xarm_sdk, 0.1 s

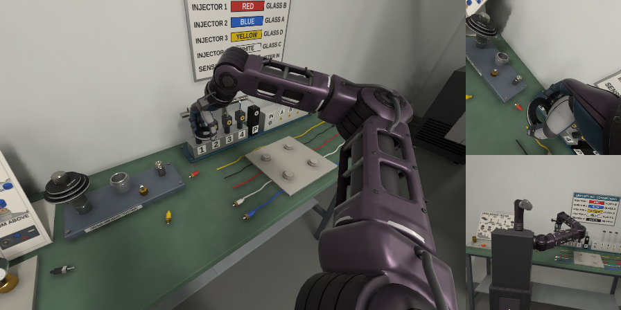R 518 -277 223, 0 0 -100, 99 14 0, 53, tips 13 6 104, 18 71 105, 3 73 105, -11 68 102, -23 69 91. Base. Head -39 39. Camera 118 -57 506, 61 -49 -63, -62 -78 0
arm.set_servo_cartesian([518.0, -276.6, 223.2, -179.8, 0.2, 98.3])
arm.set_gripper_position(561)
arm.move_thumb(12.9, 6.5, 104.5)
arm.move_index(17.7, 71.2, 105.2)
arm.move_middle(3.4, 73.2, 105.2)
arm.move_ring(-10.6, 68.4, 102.3)
arm.move_little(-23.1, 68.9, 91.3)
base.move(0.0, 0.0, 0.0)
head.move(-38.7, 38.7)

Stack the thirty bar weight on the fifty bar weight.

arm.set_servo_cartesian([540.6, -221.4, 223.8, -179.9, 0.0, 103.1])
arm.set_gripper_position(404)
arm.move_thumb(12.5, 26.4, 101.9)
arm.move_index(16.9, 60.8, 104.5)
arm.move_middle(3.8, 65.4, 104.2)
arm.move_ring(-10.0, 65.5, 102.1)
arm.move_little(-23.2, 68.9, 91.3)
